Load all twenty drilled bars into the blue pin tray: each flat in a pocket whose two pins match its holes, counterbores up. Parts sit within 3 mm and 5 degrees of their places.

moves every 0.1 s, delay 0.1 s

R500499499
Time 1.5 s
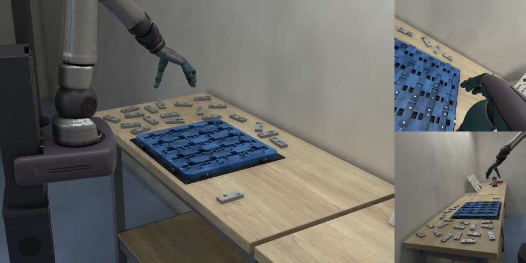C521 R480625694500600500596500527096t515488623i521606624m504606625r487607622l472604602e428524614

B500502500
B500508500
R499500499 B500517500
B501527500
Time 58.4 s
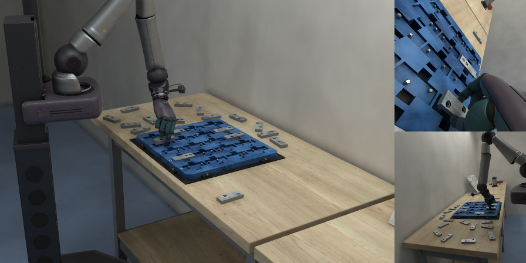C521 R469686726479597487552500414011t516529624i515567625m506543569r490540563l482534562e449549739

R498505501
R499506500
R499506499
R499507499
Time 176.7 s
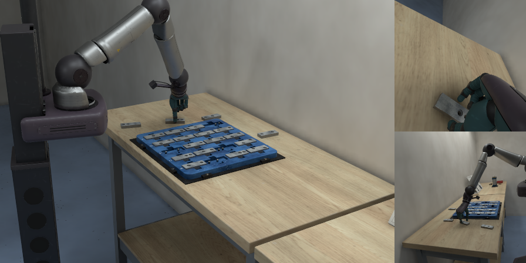C521 R476693796500600500495500600021t515520624i515570626m506543574r490540566l479539560e464569721

R499503499t500504500i500494500
Rt500504500i500494500
Rt499504500i500493499
Rt500507499i501490498l500500499
Rt502524492i504475490m500500497r500501498l500500498
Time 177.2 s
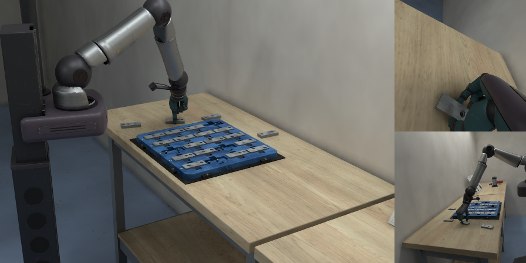C521 R476694797500600500495500600015t515524625i515565626m506543574r490540566l479539560e465570720

Rt504539483i507462480r500500497l501500497
Rt505543479i508458475m500500497r500500497
Ri508459476m500500497r500500498l503497502
hold
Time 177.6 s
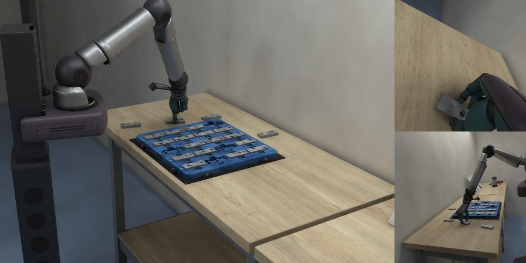C521 R476694796500600500495500600012t515526624i516564626m506543571r490540563l480538558e465570720

Rt505541480
Rt505540481i508457475l502498503
hold
hold
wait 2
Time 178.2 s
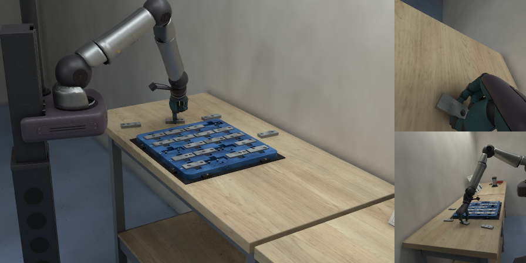C521 R476694796500600500495500600012t515527624i516565626m506543569r490540563l481534562e465570720

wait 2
R500494499
R501487498
R508476494500497500500e489483498
R518469489500494500500e488479496
R534467480500488500500
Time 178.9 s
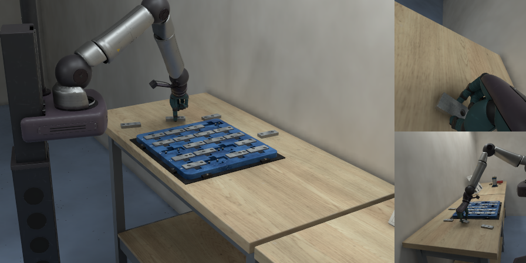C521 R478689795500600500493500600012t515527624i516565626m506543569r490540563l481534562e463566720

R550471472500482500500
R564480464500477500500
R573489459500474500500
R572497458500474500500
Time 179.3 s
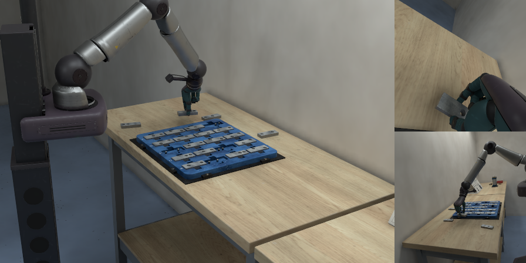C521 R495681787500600501472500596012t515527624i516565626m506543569r490540563l481534562e465566717

R565502461499477500500
R550508469499482500500
R535511477499487500500e516534501
R520510486500492500500e509524503
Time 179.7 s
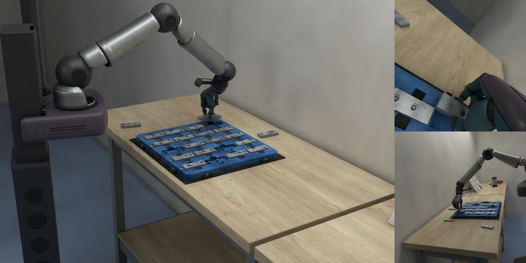C521 R512683777500600500452500588012t515527624i516565626m506543569r490540563l481534562e472576715

hold
hold
hold
hold
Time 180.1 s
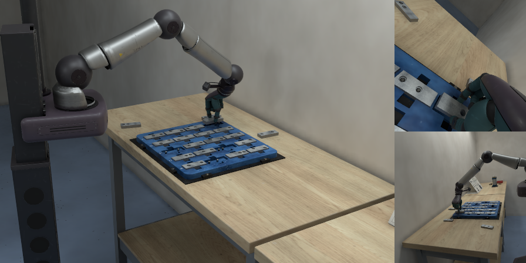C521 R515685775500600500449500586012t515527624i516565626m506543569r490540563l481534562e473580715

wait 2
R499501499500501500500
R499503499500502500500
R499505499
R499506499
R499506499
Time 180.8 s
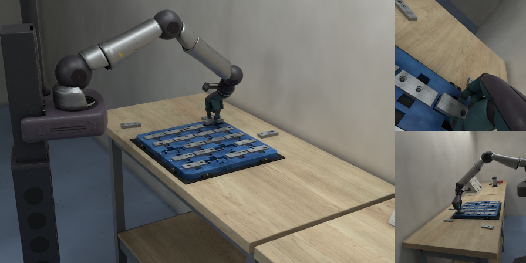C521 R515686775500600500450500587012t515527624i516565626m506543569r490540563l481534562e473580716

R499506499
R500506499
R500507499
hold
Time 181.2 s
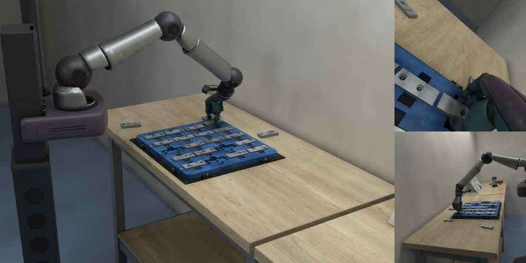C521 R515688776500600500450500587012t515527624i516565626m506543569r490540563l481534562e474582716

hold
hold
hold
R499500499t504531488i506465484l500499500
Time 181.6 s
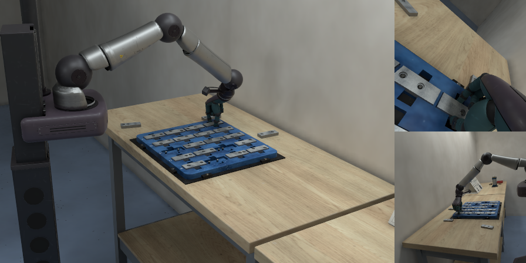C521 R515690776500600500450500587012t515527624i516565626m506543569r490540563l481534562e474583716

Rt501511497i502487496l500499500
Rt500499500i500501500l500501500
R499498498t500498500i500504500l500501500
R499494498t500496500i500505500
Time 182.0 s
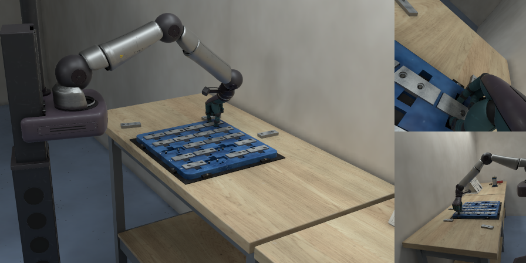C521 R515690776500600500450500587016t515525624i516567626m506543569r490540563l480534562e474583716

R499489500t500486500i500515500m500500502r500500502l500502499
R499481506t500487500i500513500l500503499
R499476514t500492500i499508499m500500504r500500502l500502500
R500477527r500500502l499503499
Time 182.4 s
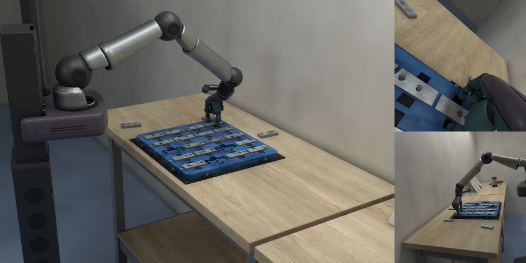C521 R515687776500600500450500587033t515513624i516580626m506543571r490540564l480536561e473581716

R501482540500499500500
R501490552t500501500
R501495558500498500500m500500501l500501499e496540528
R500497557
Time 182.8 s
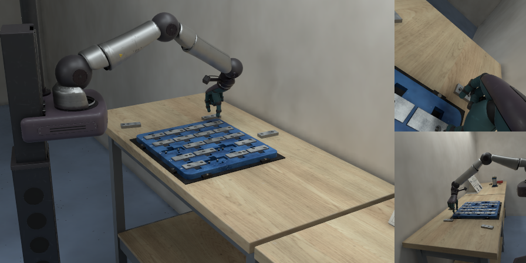C521 R516682791500600500450500586034t515513624i515581625m506543574r490540566l478539560e471586724

R501498551
R501498540
R500499528e494537517
R499499516501499500500e494526512
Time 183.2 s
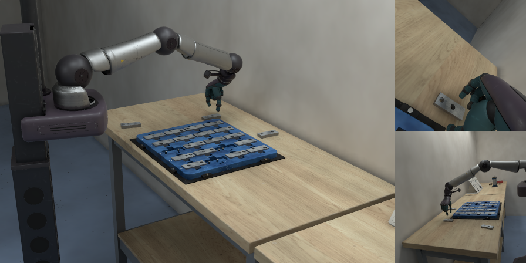C521 R516681805500600500449500586034t515513624i515581625m506543574r490540566l478539560e469599731

Re496516507
hold
hold
hold
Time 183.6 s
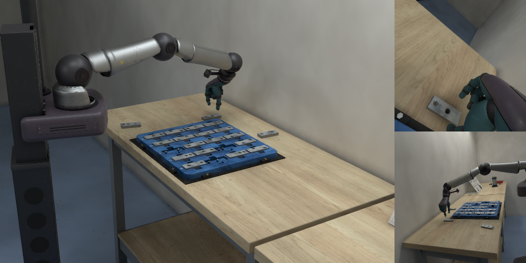C521 R516681807500600500448500585034t515513624i515581625m506543574r490540566l478539560e468603732

hold
R496512500t500505500i500495500
R493524501
R492533501
R493532501t500504500i500496500
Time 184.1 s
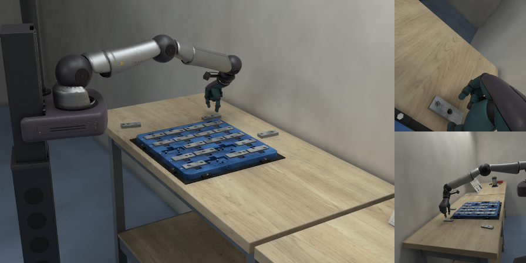C521 R515687808500600500448500585027t515518624i515576625m506543574r490540566l478539559e468606733

R496524500i500496500
R497516499t500503500i500496500
R498508499500500499500t500503500i500496500
Rt500503500i500496500
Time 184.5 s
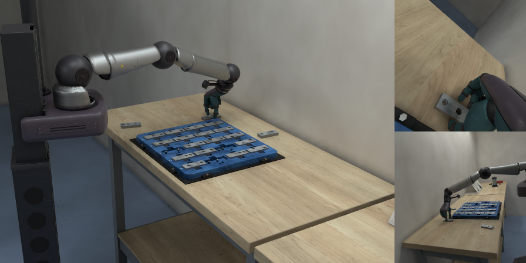C521 R514693808500600500448500585022t515521624i515572625m506543574r490540566l478539559e468611734

Rt500503500
R499499498t500503500i500496500
Rt500503500
Rt500503500i500496500
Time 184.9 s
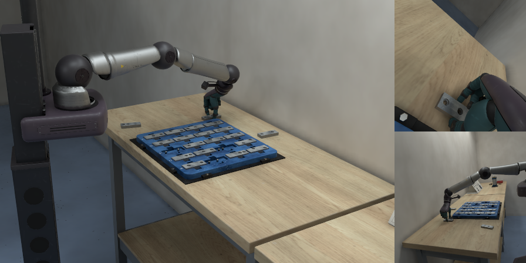C521 R514694808500600500448500585017t515524624i515568625m506543574r490540566l478539559e468610734

Rt500499500i500496500
Rt500506499i500494499
Rt502524493i503478492m500500498r500500498l501500498
Rt504539483i506465483m500500497r500500497
Rt505543480i508461479m500500497l501500497
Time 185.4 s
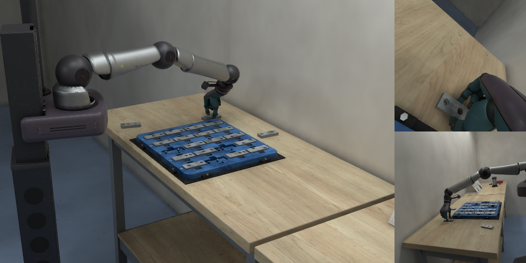C521 R514694808500600500448500585013t515527624i515565625m506543572r490540564l479539558e468610734

Rt505543479i508460478m500500497r500500497
Rm500500497r500500497l501500497
Rm500500497
Rm500500497r500500497l500500498
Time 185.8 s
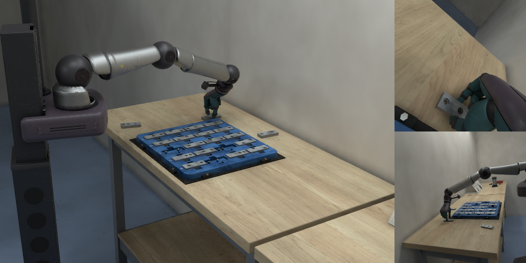C521 R514694808500600500448500585012t515528624i515566625m506543569r490540561l479539555e468610734

Rm500500497l500500498
hold
Rm500500498r500501498l502498504
Rm500500498
Rt505541480l502498505
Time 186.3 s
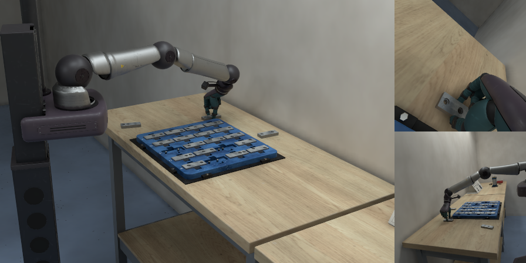C521 R514694808500600500448500585012t515528624i515566625m506543566r490540559l479539554e468610734

Rl502498504
Rl502498504
Rl502498504
hold
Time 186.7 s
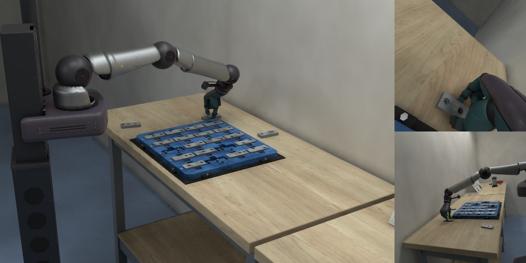C521 R514694808500600500448500585012t515528624i515566625m506543564r491541558l481535561e468610734

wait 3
R499493499
R498486498
R494476493
R487469485e498446495
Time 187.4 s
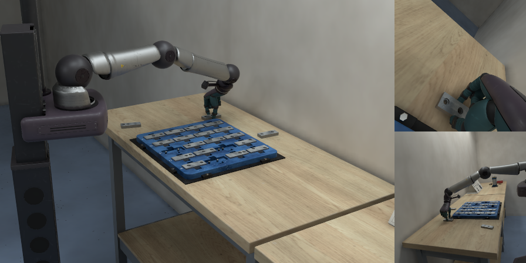C521 R514692808500600500448500585012t515528624i515566625m506543564r491541558l482534562e468607734

R477467473e495427489
R467470462e493420481
R457479451
R451488444
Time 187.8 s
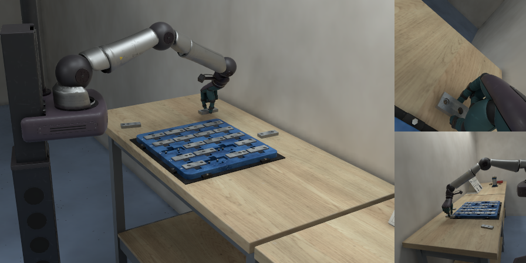C521 R508683801501600500448500586012t515528624i515566625m506543564r491541558l482534562e466583729

R446495440
R445498439
R445499438499501501500
R445499438e491459466
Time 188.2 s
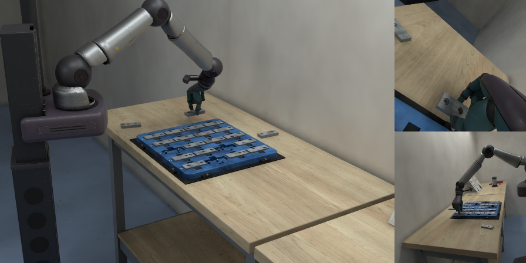C521 R492681783501600501448500586012t515528624i515566625m506543564r491541558l482534562e462565720

R445500438
R446500439
R450501444
R456502451
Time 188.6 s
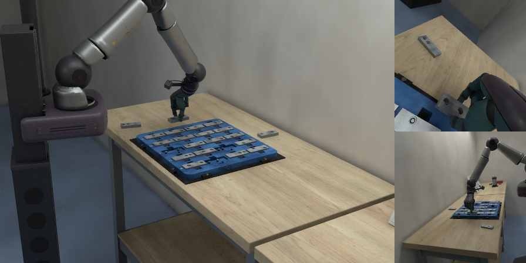C521 R476681765500600500449500586012t515528624i515566625m506543564r491541558l482534562e459554709

R466503461
R476502472
R485501483
hold
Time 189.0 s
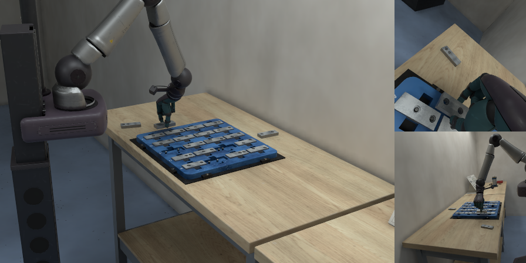C521 R466682753500600500449500586012t515528624i515566625m506543564r491541558l482534562e458551704

hold
hold
hold
hold
B502495500
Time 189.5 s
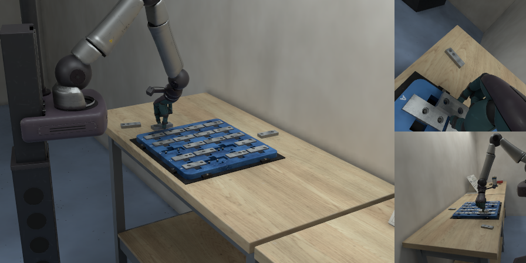C521 R465682752500600500449500586012t515528624i515566625m506543564r491541558l482534562e458550704

B506486500
B511475500
B516464500
B520455500
